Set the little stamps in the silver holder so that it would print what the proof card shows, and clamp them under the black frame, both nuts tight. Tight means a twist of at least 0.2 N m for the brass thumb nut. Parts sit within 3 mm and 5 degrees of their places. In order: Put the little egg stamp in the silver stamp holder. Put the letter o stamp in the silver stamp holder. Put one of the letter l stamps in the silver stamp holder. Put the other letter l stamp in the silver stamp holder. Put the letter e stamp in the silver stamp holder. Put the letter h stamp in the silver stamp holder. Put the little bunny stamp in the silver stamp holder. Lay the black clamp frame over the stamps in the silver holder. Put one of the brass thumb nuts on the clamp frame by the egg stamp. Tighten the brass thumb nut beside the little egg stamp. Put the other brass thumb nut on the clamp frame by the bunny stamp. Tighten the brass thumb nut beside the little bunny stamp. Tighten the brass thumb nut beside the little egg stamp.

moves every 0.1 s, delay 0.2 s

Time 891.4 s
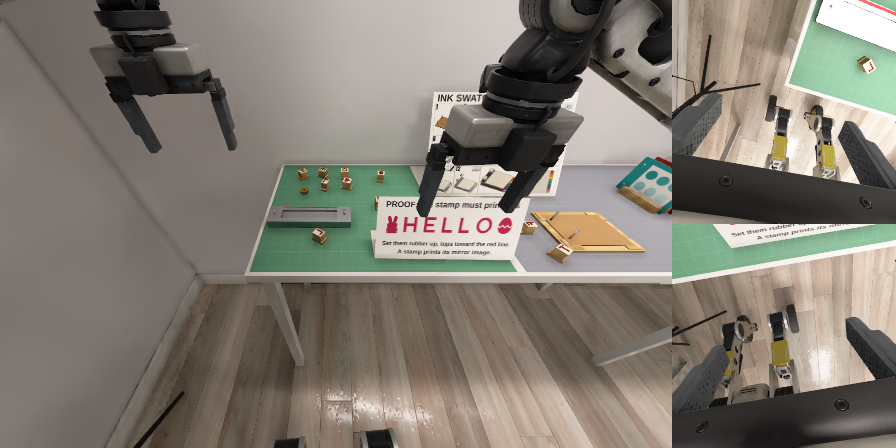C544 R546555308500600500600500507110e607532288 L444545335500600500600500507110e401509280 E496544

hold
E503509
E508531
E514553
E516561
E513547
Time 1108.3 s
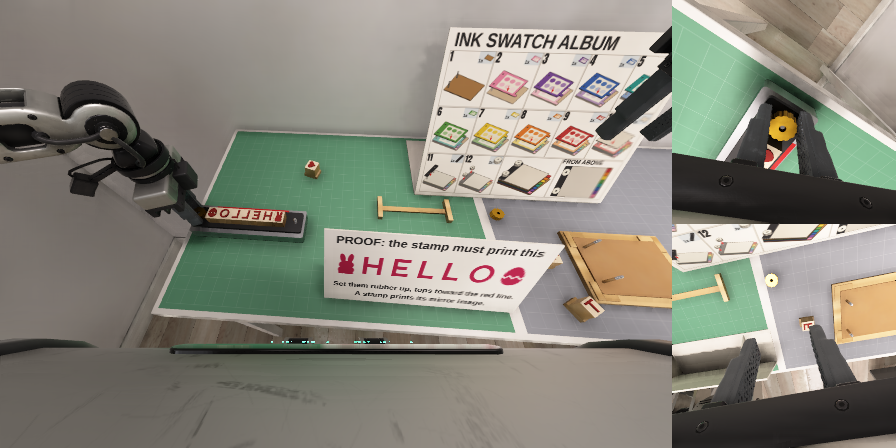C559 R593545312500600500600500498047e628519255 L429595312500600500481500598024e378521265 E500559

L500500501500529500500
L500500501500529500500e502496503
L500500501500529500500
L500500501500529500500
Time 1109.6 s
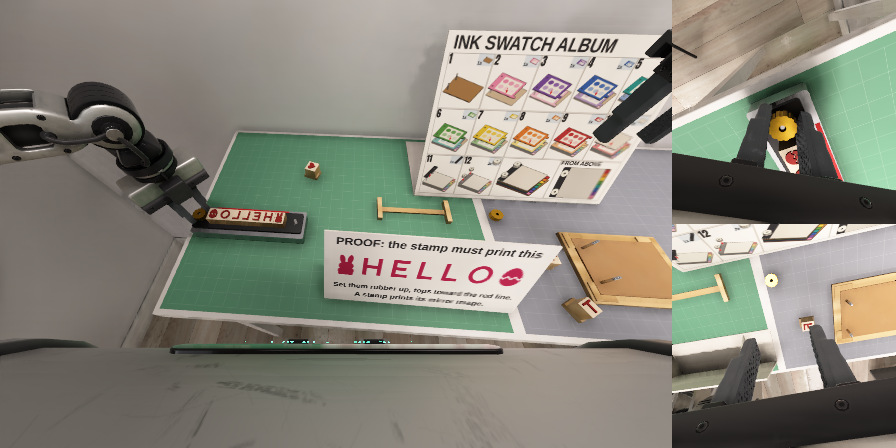C559 R593546312500600500600500498047e628519255 L430596313500600500565500576024e378522266 E500559

hold
L500500500500492500500
L499500499500478500500
L499500499500469500500
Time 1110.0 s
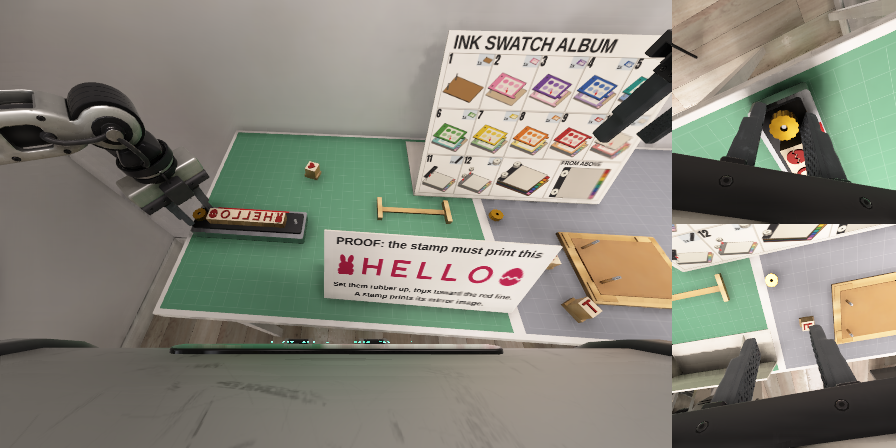C559 R593546312500600500600500498047e628519255 L430596313500600500565500576034e378522266 E500559

L499500499500466500500
L500500499500465500500e500498499
L500500499500465500500
L500499499500466500500
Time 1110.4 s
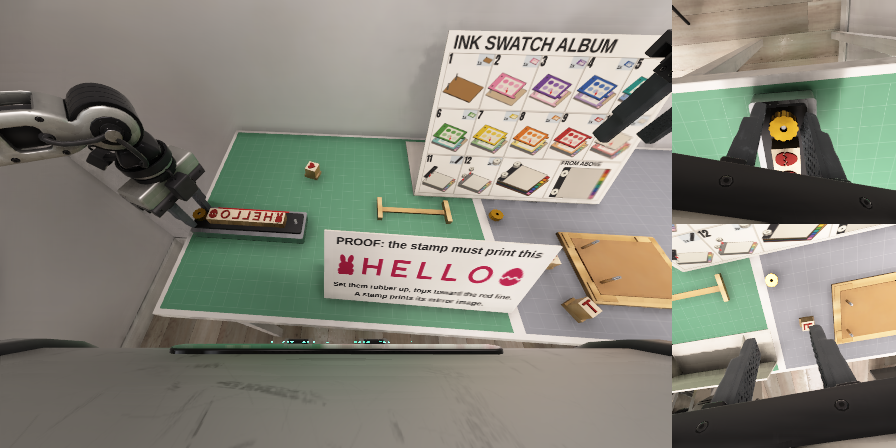C559 R593546312500600500600500498047e628520255 L429596312500600500524500597034e378522265 E500559

L500500498500466500500
L501501498500465500500
L501500499500465500500
L501499499500473500500
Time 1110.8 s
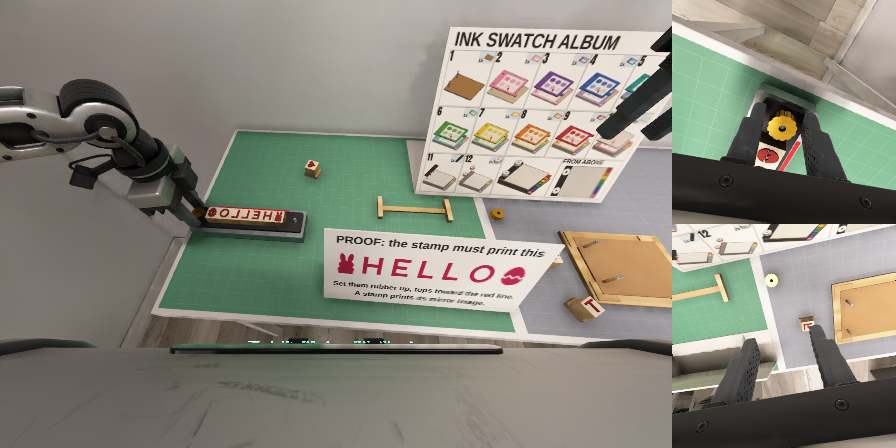C559 R593545312500600500600500498047e628519256 L429595311500600500473500596034e378522265 E500559

L500500499500487500500
hold
hold
L500500500500500500496
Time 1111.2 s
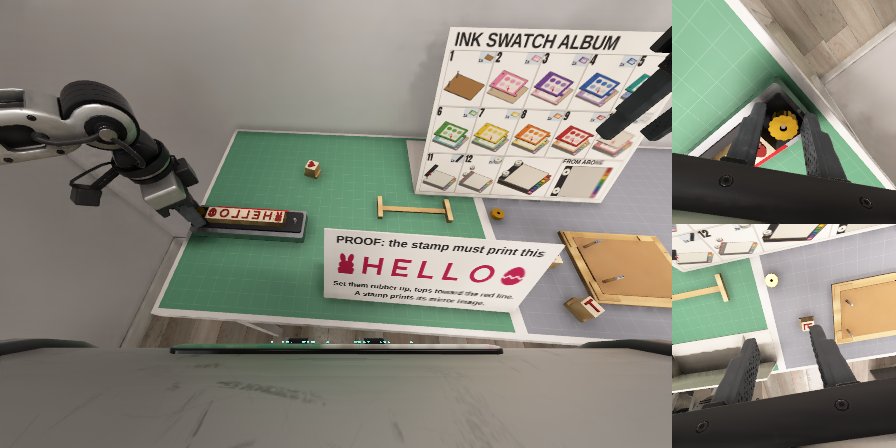C559 R593545312500600500600500498047e628519256 L430594311500600500445500584034e377522265 E500559

hold
L500500500500500500496
hold
L500500500500500500496
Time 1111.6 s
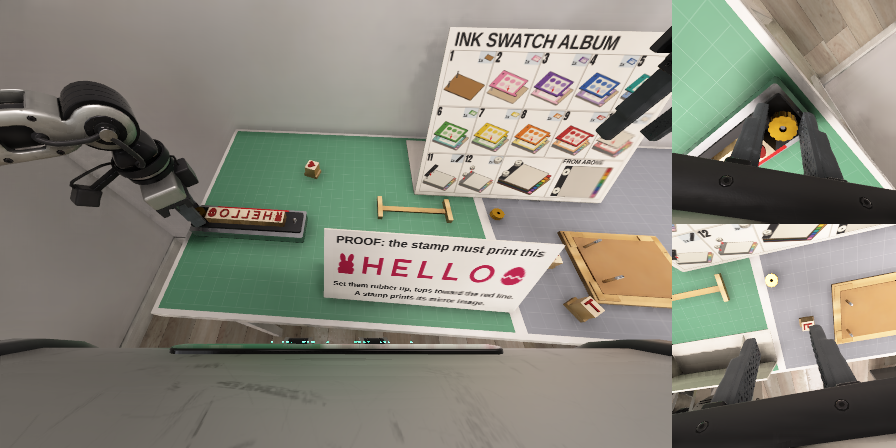C559 R593545312500600500600500498047e628519256 L430594311500600500445500583027e377522265 E500559

hold
L500500500500500500496
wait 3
L500500500500512500500e501496501
L500500501500524500500
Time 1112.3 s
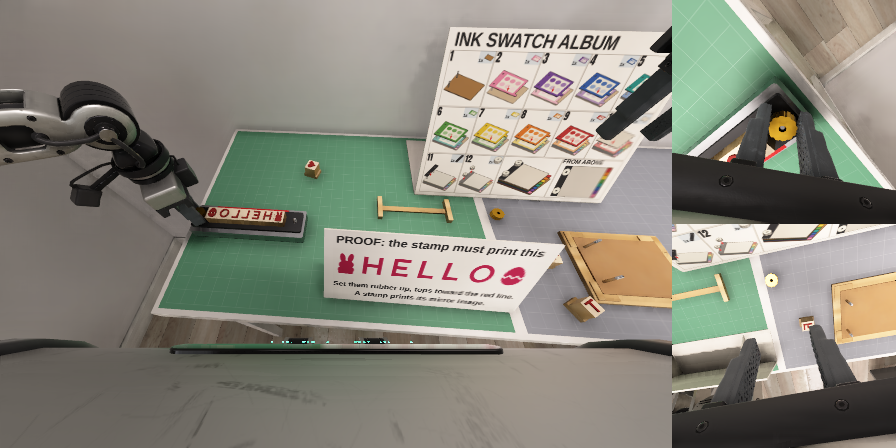C559 R593545312500600500600500498047e628519256 L430594311500600500445500583025e377522265 E500559

L500500501500529500500
L500500501500529500500
L500500501500529500500
L500500501500529500500
